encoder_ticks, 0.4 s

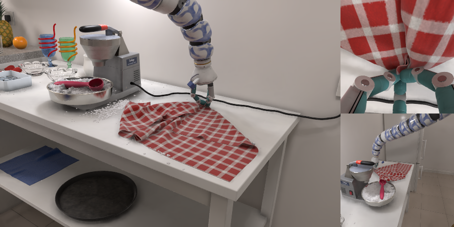R joints -12 19 17 2 20 -19 -84, 867 -400 24, 23 -7 -97, 49 87 6, 1, tips 0 -3 146, 9 7 141, -7 9 149. Torso joints 833. Camera -137 -893 406, 78 51 -36, 56 -83 3
1907,2267,2237,2069,2277,1835,1093,1,0,-3,146,9,7,141,-7,9,149,833

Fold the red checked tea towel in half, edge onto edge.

1907,2267,2237,2069,2277,1835,1093,0,0,-15,145,13,8,144,-11,6,144,833
